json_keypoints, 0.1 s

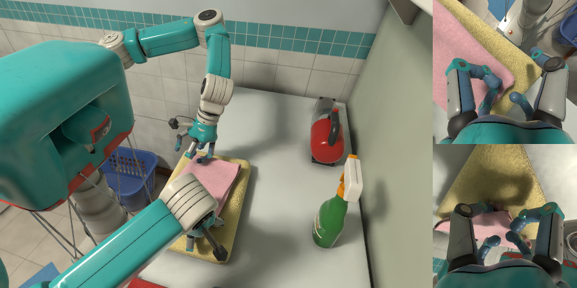R 470 -111 65, -15 38 -91, -98 -20 8, 32, tips 0 -33 121, 19 0 91, 0 12 95, -19 0 91. L 391 77 75, -24 -23 -94, -97 15 21, 60, tips 0 58 123, 19 0 91, 0 -15 122, -20 0 90. Camera 609 -388 568, -23 72 -66, 95 31 0
{"right": {"points": [487.9, -156.9, 174.9, 495.6, -105.9, 63.5, 445.0, -116.0, 67.4], "thumb": [0.0, -33.2, 120.5], "index": [19.1, 0.0, 90.9], "middle": [0.0, 11.9, 94.5], "ring": [-19.1, 0.0, 90.8]}, "left": {"points": [420.2, 104.9, 187.6, 352.6, 82.6, 83.1, 429.8, 71.0, 66.1], "thumb": [0.0, 57.9, 123.3], "index": [19.0, 0.0, 90.8], "middle": [0.0, -15.4, 122.2], "ring": [-19.7, 0.0, 90.3]}}

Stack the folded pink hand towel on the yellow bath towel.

{"right": {"points": [487.8, -156.7, 173.4, 492.0, -106.5, 62.2, 447.6, -115.4, 65.7], "thumb": [0.0, -31.8, 120.4], "index": [19.2, 0.0, 90.9], "middle": [0.0, 5.9, 95.6], "ring": [-19.2, 0.0, 90.9]}, "left": {"points": [420.1, 105.0, 186.7, 351.8, 83.0, 82.4, 429.9, 71.2, 65.0], "thumb": [0.0, 58.3, 122.9], "index": [18.7, 0.0, 91.5], "middle": [0.0, -16.0, 122.6], "ring": [-19.8, 0.0, 90.5]}}
